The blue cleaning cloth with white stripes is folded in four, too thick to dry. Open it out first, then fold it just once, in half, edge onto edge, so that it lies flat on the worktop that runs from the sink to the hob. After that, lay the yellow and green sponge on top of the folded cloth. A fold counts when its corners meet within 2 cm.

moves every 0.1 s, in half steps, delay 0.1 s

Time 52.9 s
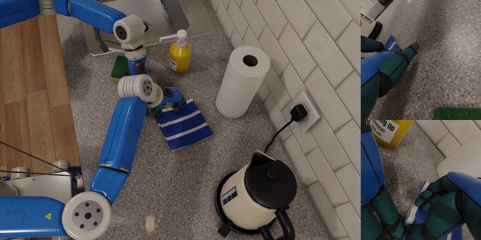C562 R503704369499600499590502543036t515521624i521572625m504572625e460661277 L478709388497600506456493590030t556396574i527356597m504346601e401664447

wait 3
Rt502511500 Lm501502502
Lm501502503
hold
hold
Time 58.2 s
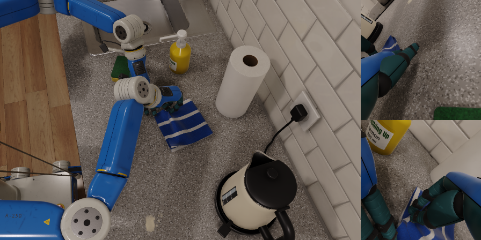C562 R505699368506600503589494546000t515542625i526550626m503549625e460661274 L478709388497600505456494590029t556396574i527356597m504346602e400664448

R533474478497482503500
R541482469497480503500 L499498498m500502502
R551484462497478503500
R555488455499480504500 L499496498
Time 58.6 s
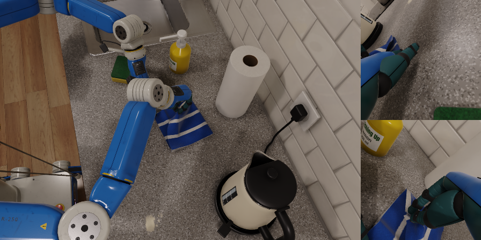C562 R512693364503600502582496556000t515542625i526549625m503549625e462656271 L478709388497600505456494590029t556396574i527356597m504346602e400663448

R558490451499480502500 L499494498
R556494453499482502500 L499486498m501502502
R553494456499486502500 L498478499500500500500
R538494467499490502500 L498470499498500499500m501500500
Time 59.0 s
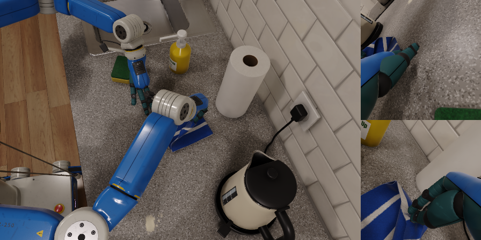C562 R525692354501600501573499568000t515542625i526549625m503549625e462653267 L478707388497600506456494590029t556396574i527356597m505348603e401663448

R525494476498492499500 L501464498m500499499
R512494487 L510452484498500499500m499498498
L523442469499500498500m499499499
L539436452499500498500
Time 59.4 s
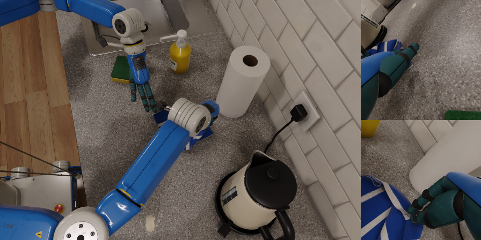C562 R530691350500600500570500572000t515542625i526549625m503549625e462652267 L479701387497600504456495590029t556396574i527356597m505347603e402661448

L549432440498500499500
L546440444498500499500
L535456455
L517476475
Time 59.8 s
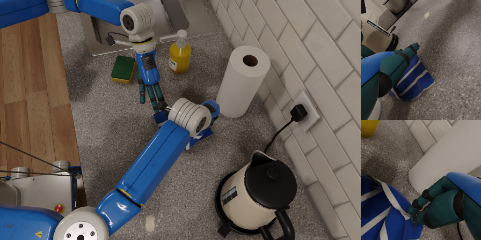C562 R530691350501600500570500572000t515542625i526549625m503549625e462652267 L488689377498600503456496590029t556396574i527356597m504347602e413656441

L504488491
hold
hold
hold
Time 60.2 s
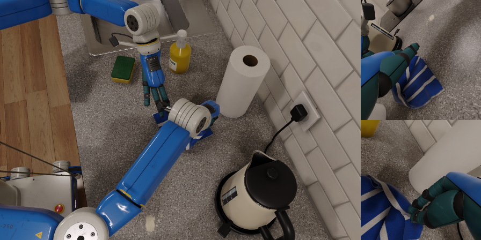C562 R530691350501600500570500572000t515542625i526549625m503549625e462652267 L491686374498600503456497590029t556396574i527356597m504347602e416655438

hold
hold
Lt509507504i499505506m500502503
Lt522531520i497516516m500511510
Lt515561537i496526521m500524517
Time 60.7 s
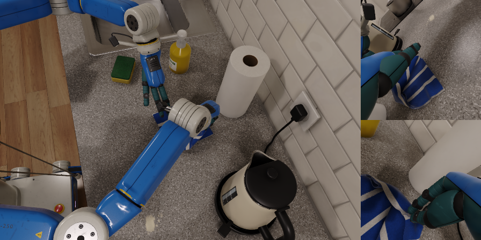C562 R530691350501600500570500572000t515542625i526549625m503549625e462652267 L491686374498600503456497590033t566405580i526362604m504350606e416655438

Lt482584545i495531520m500533518
Lt444586531m500527511
Lt445558512i499510504m500519506
Lt468525501m500512502
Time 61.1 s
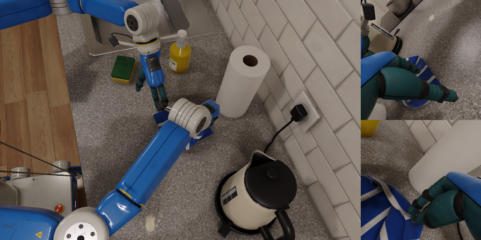C562 R530691350501600500570500572000t515542625i526549625m503549625e462652267 L491686374498600503456497590094t529500626i521396625m504386624e416655438

Lt491513497m500508501
Lt494496499i500504500m500510500
L499498496t495488500i500510500m500514500
L500500494t496486500m500512500
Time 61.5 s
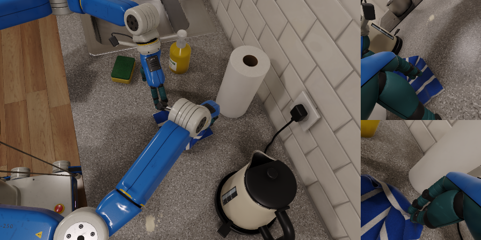C562 R530691350501600500570500572000t515542625i526549625m503549625e462652267 L491686374498600503456497590086t516503624i521404627m504400625e416655438

L503504490t499488500i500506498m500512500
L503508488t500488500i500507499m500512500
L504510485t500487500i500511500m500512500
L505512481t500488500i500512500m500512500
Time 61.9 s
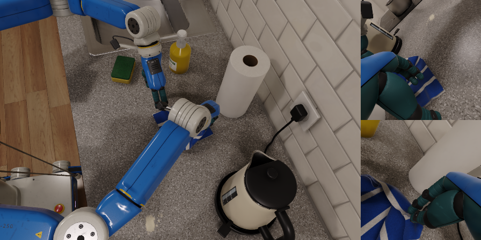C562 R530691350501600500570500572000t515542625i526549625m503549625e462652267 L492688372498600503456497590057t515487625i521415625m504415625e417656437

L506514479t500491500i500512500m500512500
L508516477t500501500i500501500m500501500
L509518475500498500500t500492498i500506499m500502499
L509518475t500499500i500502500m500501500
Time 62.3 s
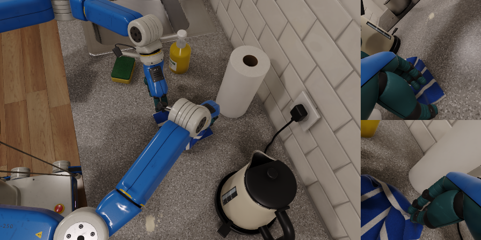C562 R530691350501600500570500572000t515542625i526549625m503549625e462652267 L494692368498600503456497590042t515480624i521424625m504423625e419658434

L508516477t500491499i500508499m500505500
L508516477t500501501i500502501
L508516479t500495500i500504500m500502500
L506514479t500503500i500499500m500501500
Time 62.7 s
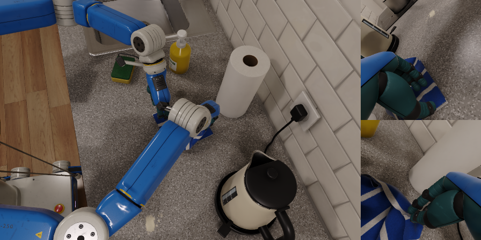C562 R530691350501600500570500572000t515542625i526549625m503549625e462652267 L495695364498600503456496590032t515475624i521429625m505427625e421659431

L505512483502498501500t500503500i500499500
L504508486
L503506488
hold
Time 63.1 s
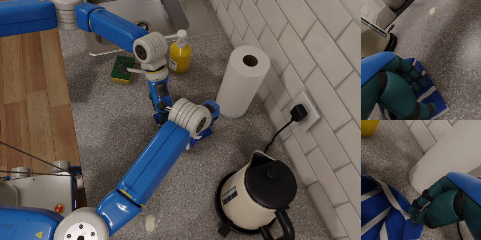C562 R530691350501600500570500572000t515542625i526549625m503549625e462652267 L497698360497600504455496589034t515478624i521428625m505428625e423661428

L499500498
L498498499
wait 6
L498504499
L499510498
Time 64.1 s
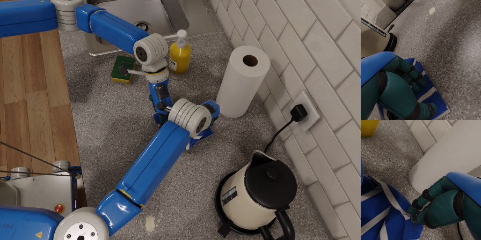C562 R530691350501600500570500572000t515542625i526549625m503549625e462652267 L497699360498600504455496589035t515478624i521428626m505428625e423661428

L499514496
L499514496
L499514498
L498512499
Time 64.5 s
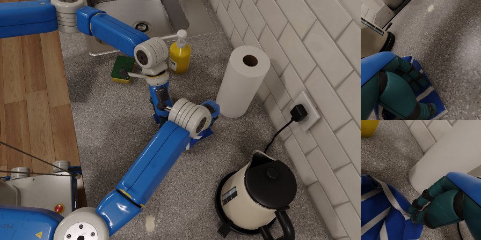C562 R530691350501600500570500572000t515542625i526549625m503549625e462652267 L497702360498600504455496589035t515478624i521428626m505428625e423663427

L498508499
L498504499
L498502499
hold
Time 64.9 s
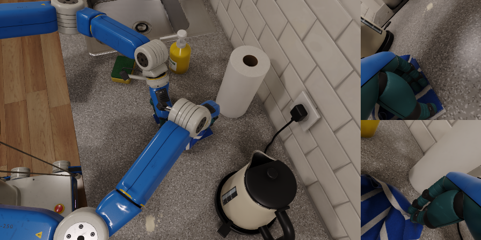C562 R530691350501600500570500572000t515542625i526549625m503549625e462652267 L497704359498600504455496589034t515478624i521429625m505428625e423663427

hold
R498498499 Lt501495500
hold
hold
hold
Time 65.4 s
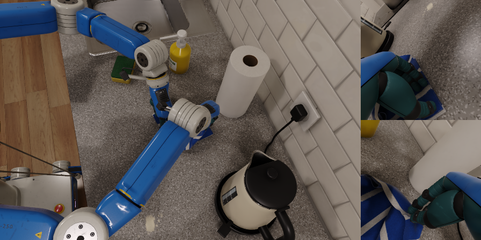C562 R530691350501600500570500572000t515542625i526549625m503549625e462652267 L497704359498600503455496589030t516474624i521429625m505428625e423663427

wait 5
L498500501499500498500
hold
L498500501498500499500
hold
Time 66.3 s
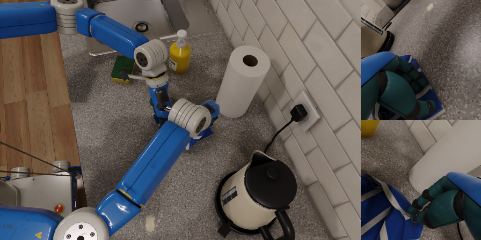C562 R530691350501600500570500572000t515542625i526549625m503549625e462652267 L497704360499600503455497589029t516473624i521429625m505428625e422664427

L498500499
hold
hold
Lt500494500
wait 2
